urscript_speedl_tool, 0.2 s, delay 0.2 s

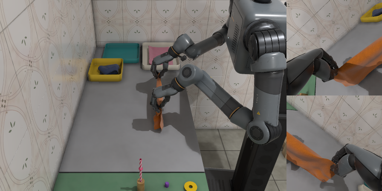R 81 774 1271, -9 100 0, -100 -9 3, 0, tips 17 41 122, 24 57 125, 6 55 124, -13 51 121. L 72 773 1004, -9 100 0, 99 9 -4, 0, tips 17 -42 121, 24 -55 124, 6 -54 123, -13 -50 121. Base. Camera 1734, 0 58 82, 100 0 0

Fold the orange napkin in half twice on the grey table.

speedl(in_tool([-0.011, 0.057, 0.063, -0.09, 0.00, 0.00]), a=5) # right
rq_move(255) # right
set_thumb([0.000, 0.000, 0.000]) # right
set_index([0.000, 0.000, 0.000]) # right
set_middle([0.000, 0.000, 0.000]) # right
set_ring([0.000, 0.000, 0.000]) # right
speedl(in_tool([0.009, -0.052, 0.068, 0.11, -0.02, -0.02]), a=5) # left
rq_move(255) # left
set_thumb([0.000, 0.000, 0.000]) # left
set_index([0.000, 0.000, 0.000]) # left
set_middle([0.000, 0.000, 0.000]) # left
set_ring([0.000, 0.000, 0.000]) # left
set_base([0.000, 0.000, 0.00])
